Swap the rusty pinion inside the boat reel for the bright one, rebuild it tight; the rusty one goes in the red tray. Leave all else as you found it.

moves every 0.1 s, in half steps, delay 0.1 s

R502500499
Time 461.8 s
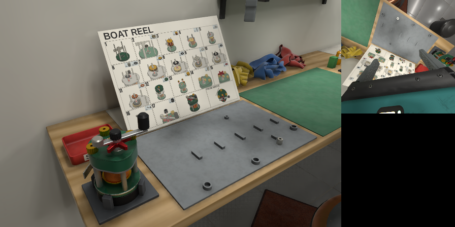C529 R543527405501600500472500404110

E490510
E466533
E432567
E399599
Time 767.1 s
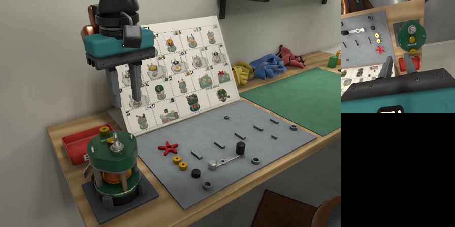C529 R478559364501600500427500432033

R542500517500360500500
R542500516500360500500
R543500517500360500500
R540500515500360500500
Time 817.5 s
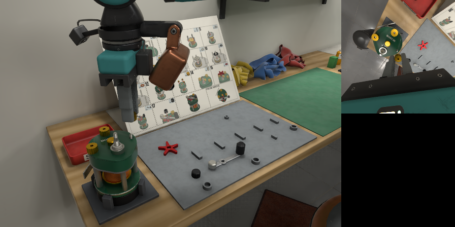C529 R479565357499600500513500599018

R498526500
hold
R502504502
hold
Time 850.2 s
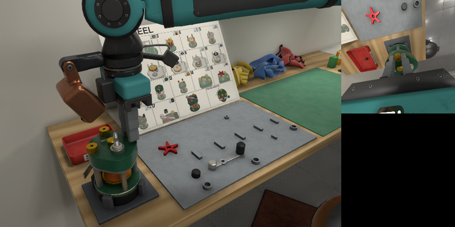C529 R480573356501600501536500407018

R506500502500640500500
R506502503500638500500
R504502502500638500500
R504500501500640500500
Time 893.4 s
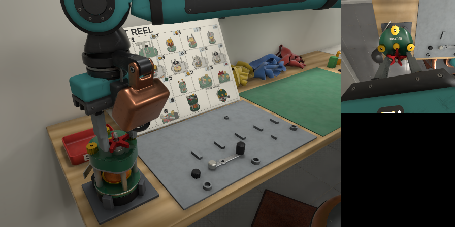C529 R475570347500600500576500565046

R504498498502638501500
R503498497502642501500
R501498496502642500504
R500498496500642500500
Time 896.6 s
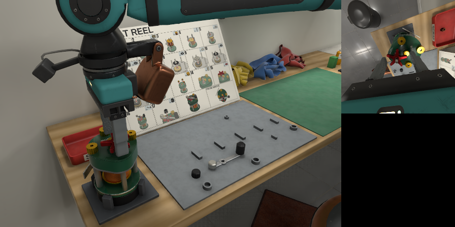C529 R474570346500600500453500588064

R507500495500430500500
R507500492500388500500
R506498495500364500500
R504498499500356500500
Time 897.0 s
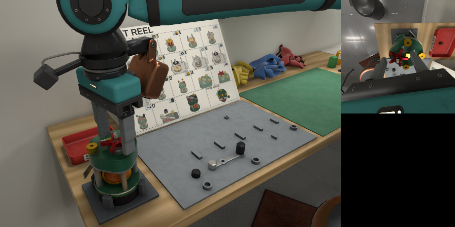C529 R474570345500600500416500554064

R503498501500354500500
R503500501500352500500
R502500502500352500500
R502500502500352500500
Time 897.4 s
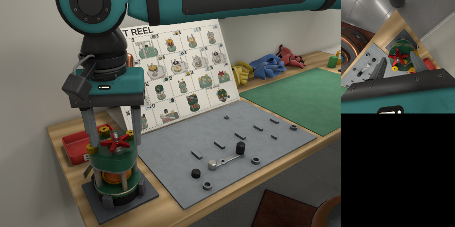C529 R475570345501600500401501485064

R502498501499352502500
R502500501499352502500
R503500503499354502500
R503500503500354500500
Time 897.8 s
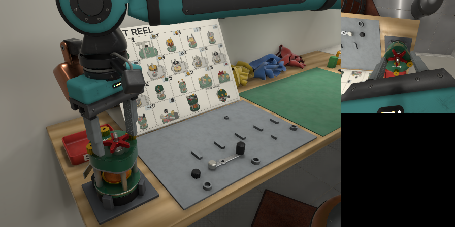C529 R475570345501600500446500416064

R504500503500354500500
R502500501500352500500
R502500500500352500500
R502500500500352500500
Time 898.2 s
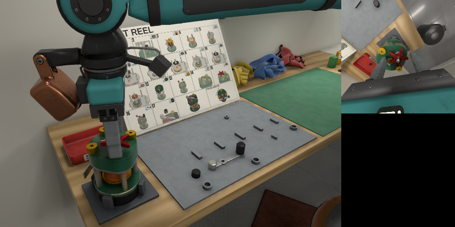C529 R475570346500600501536501407064

R502500501498352499500
R502500501498352499500
R501500501499352499500
R503500501500354500500
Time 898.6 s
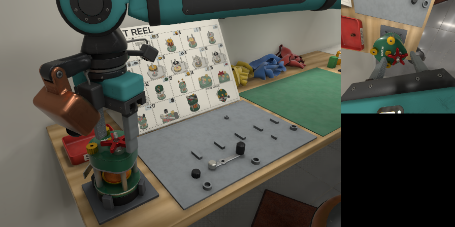C529 R475570346500600501589500455064

R503500501500354500500
R504500501500354500496
R508500506500356500500
R511500507500378500500
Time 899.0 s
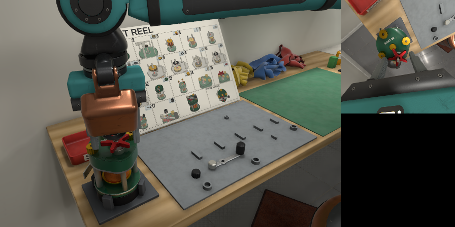C529 R475570346500600501594500535060

R510500507500420500500
hold
hold
hold
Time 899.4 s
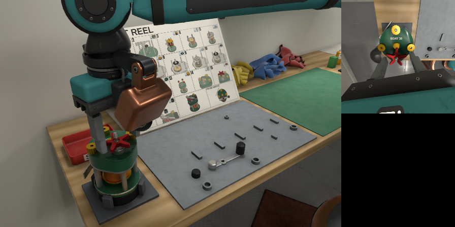C529 R475570347499600500569500573060

R501500501
hold
hold
R503500500500500500480
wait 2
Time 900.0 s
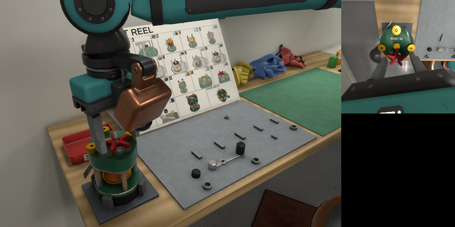C529 R475570347500600500569500573055

hold
R503500500500520500500
R503498500500564500493
R504498499500604500500
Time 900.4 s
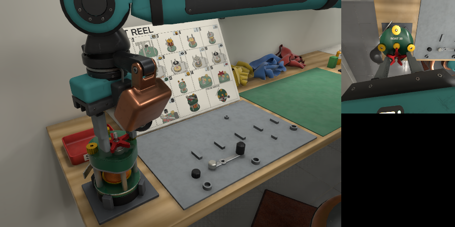C529 R475570347500600501570500571046

R505498497500630500504
R505498496500638500500
R504498495500642500500
R503500494500642502500
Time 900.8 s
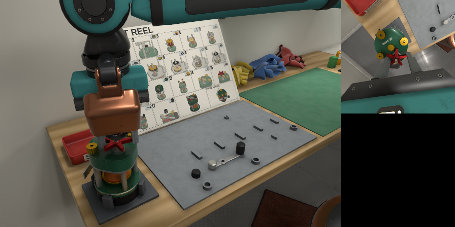C529 R476570346500600501600500505046

R502498496500642502500
R501498496500642500500
R501500497500642500500
R499500498501644502500
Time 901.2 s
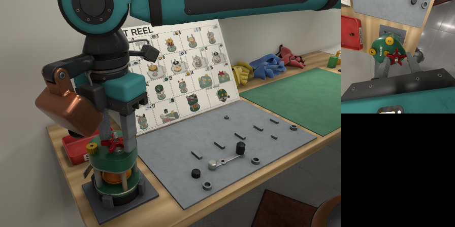C529 R476570345501600500579500439046

R498500499502644501500
R500500500502644501500
R499500502502642501500
R500500502502642500500
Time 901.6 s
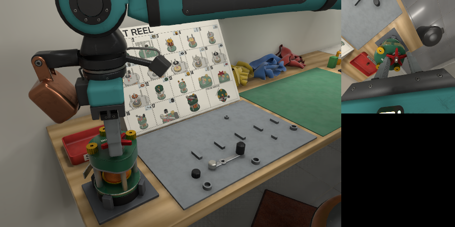C529 R475570345501600500510500400046

R500500504502642500500
R499500504502642499500
R500500504502642499500
R501498504502644499500
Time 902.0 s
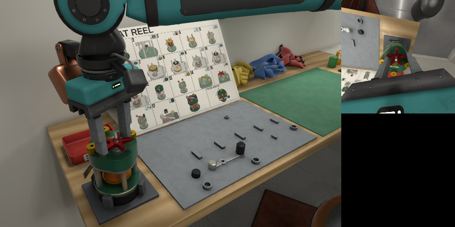C529 R474570345500600499435500424046

R502498504500644500500
R503498504500644500500
R503498505500642500500
R504498504500622498500
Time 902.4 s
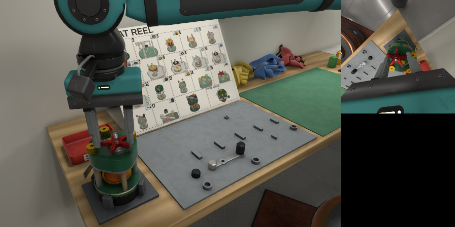C529 R473570345500600500400500506046

R503498504500580500500
R503498501
hold
hold
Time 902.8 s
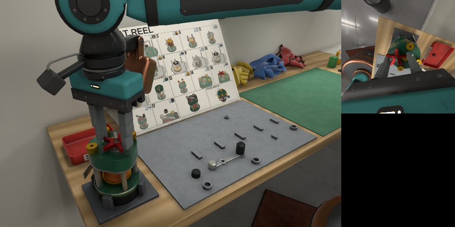C529 R473570346500600500412500547046

hold
R502498499500504500516
hold
hold
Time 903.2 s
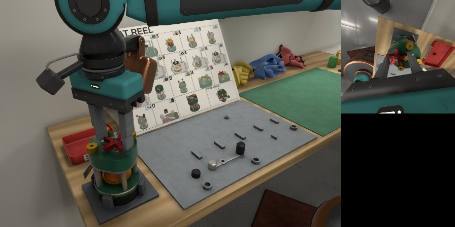C529 R473570346500600500412500547058

hold
hold
hold
R504482503
R504464503500498500503
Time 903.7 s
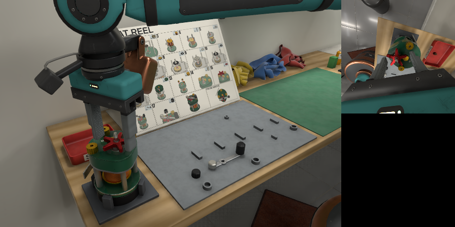C529 R473570346500600500413500549062

R508446507500492500500
R517442509500482500490
R534454516498460501500
R552472523500436500482
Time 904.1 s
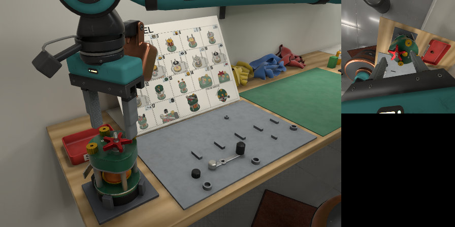C529 R474563346500600500411500545063

R572488534500406500500
R585498541500382500490
R596500547500368500500
R598498549500362500495
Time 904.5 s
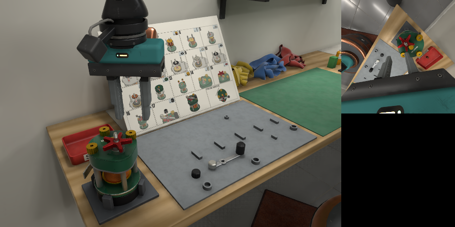C529 R484559351500600500400500501035

R598498551500362500500
R598500552500364500500
R600500551500364500500
R600500546500362500500
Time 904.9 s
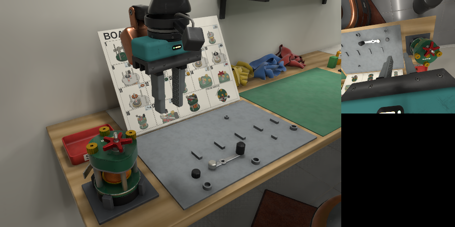C529 R500559359500600500428500430030

R601504544500362500500
R601514545500364500500
R595534541500376500500
R585556534500394500500
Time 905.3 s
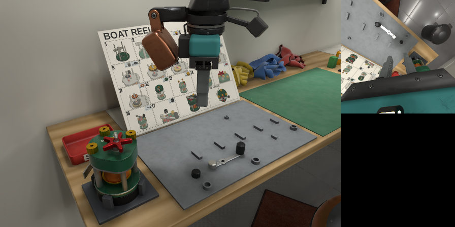C529 R516560367500600500498500400030

R565586524500420500500
R547610519500444500500
R529624513500466500500
R516624509
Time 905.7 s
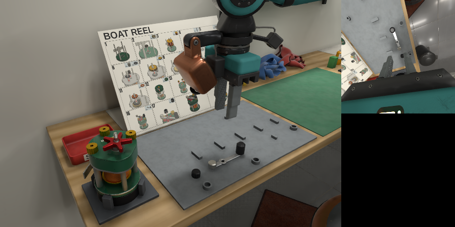C529 R528572372500600500548500412030

R507602504
R502576501
R500544500
hold
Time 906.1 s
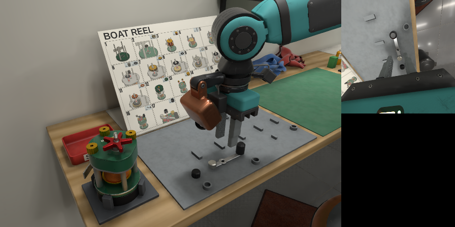C529 R529589373500600500554500416030

R502508501
hold
hold
hold
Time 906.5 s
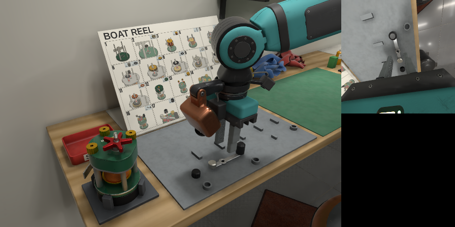C529 R529592373500600500554500416030

R500516500
R500532500
R502548501
R502554501500502500503
R503550502
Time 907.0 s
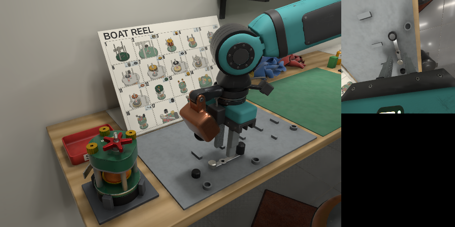C529 R529596373500600500554500416030

R503542502500500500496
R503526502500500500500
hold
R502504501
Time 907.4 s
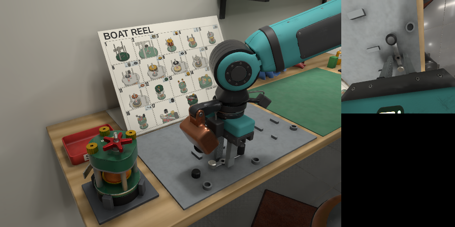C529 R530603373501600500553500415028

hold
hold
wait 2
R502500501500500500484
hold
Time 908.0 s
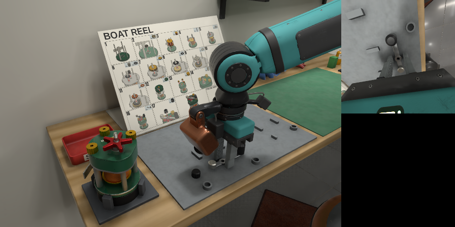C529 R529604373500600500553500415026

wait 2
R500494500500500500494
R500482500
R500470500
R503464499
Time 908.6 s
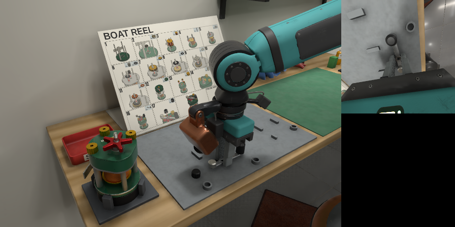C529 R529603373501600500553500415017

R503468499
hold
hold
R503498499
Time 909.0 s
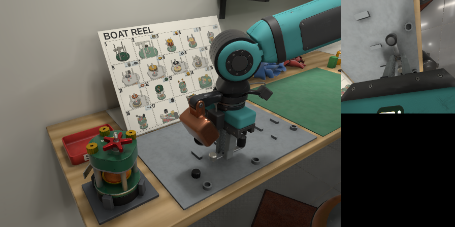C529 R529598373501600500553500415017

hold
hold
hold
R502484501
R502464501
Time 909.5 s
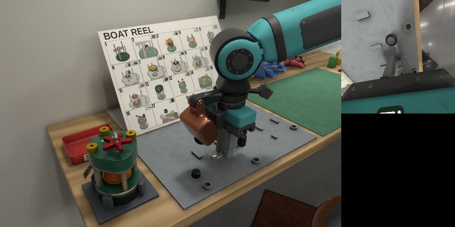C529 R529597373501600500553500415017

R502432501
R501404503
R496380500
R488368497
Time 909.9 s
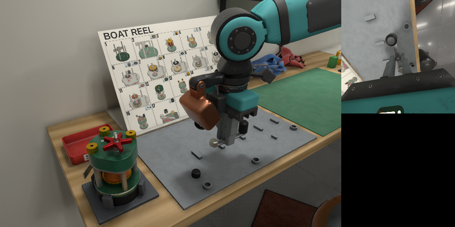C529 R529583373500600500553500415017

R473376490
R455392481
R429416467
R407436453
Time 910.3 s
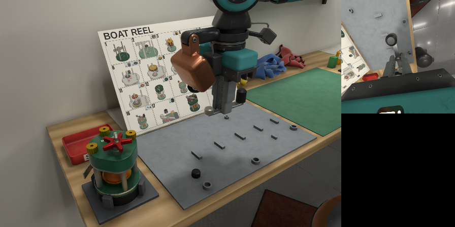C529 R524566371500600500553500415017

R390458443
R383476438
R378490435
R377496437499498502500
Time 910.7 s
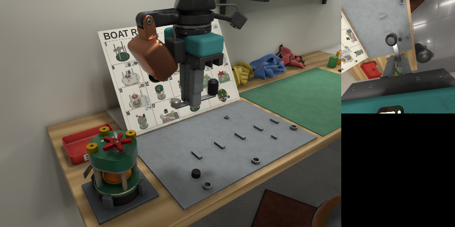C529 R506559362501600501553500415017

R379500434
R384504437
R397506442
R416510453
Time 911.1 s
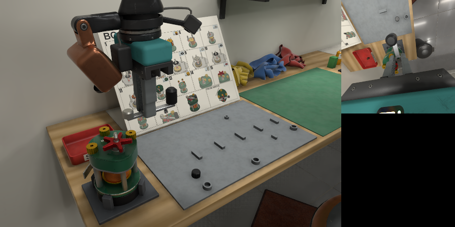C529 R484559350501600501554500416017

R445516472
R469522485
R487518494
hold
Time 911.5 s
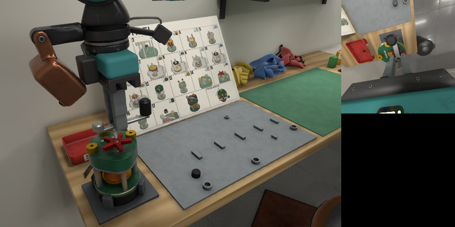C529 R476562346500600500554500416017

hold
R502502501
hold
hold
R503504502
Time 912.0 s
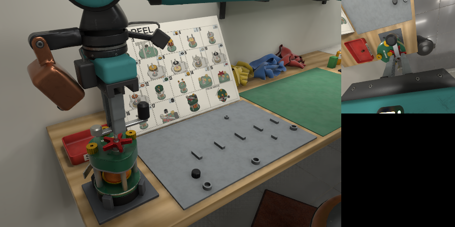C529 R476562346500600500554500416017

R503508502
R501512503
R501514503
R499514502
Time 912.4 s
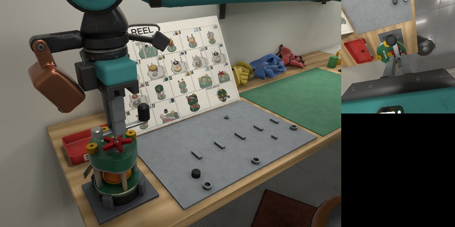C529 R476563346500600500554500416017

R501512503
hold
R502504501
hold
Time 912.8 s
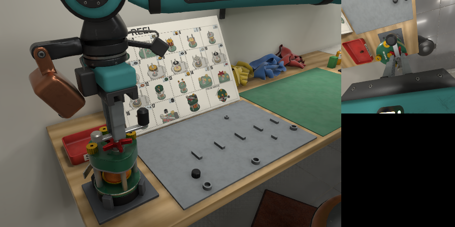C529 R476565346500600500554500416017

hold
R502506501
R502510501
R502516501
R502516501
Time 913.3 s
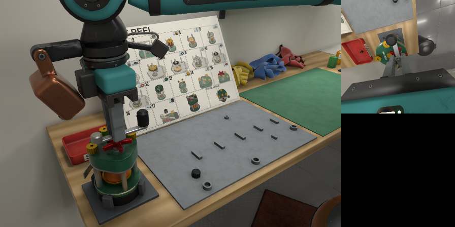C529 R475566346500600500554500416017

hold
hold
hold
R502506501500500500514
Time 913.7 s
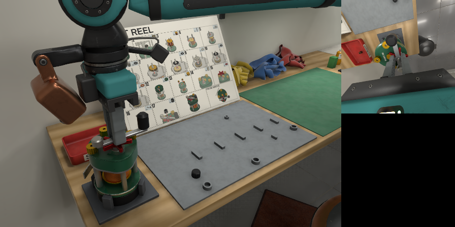C529 R476568346500600500554500416017

R502506501500500500510
hold
hold
R502500501
